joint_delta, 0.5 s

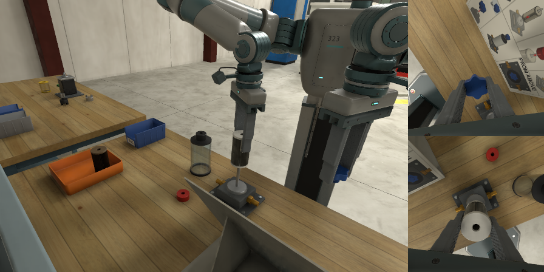R joints 116 45 -124 124 -82 67 123, 500 -234 206, -1 0 -100, -78 -63 0, 52. L joints 107 12 -106 87 -73 79 123, 627 -3 260, 0 0 -100, 79 -62 0, 40. Torso joints 708. Base. Camera 1091 -75 536, -80 -38 -46, -44 90 2

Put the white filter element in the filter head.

R392497497488389467535490 L501501500501501501500490 T499 B500500500
